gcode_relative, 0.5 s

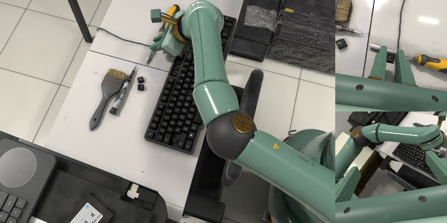R 403 -134 393, 50 69 -52, 71 -67 -21, 110. L 714 -93 58, 61 -5 -79, -7 -100 1, 15. Camera 512 395 851, 13 -35 -93, -95 -30 -2

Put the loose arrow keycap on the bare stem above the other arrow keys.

T2 G91 G1 X-106.1 Y-42.1 Z7.6 A0.0 B0.2 C1.8 S13.3
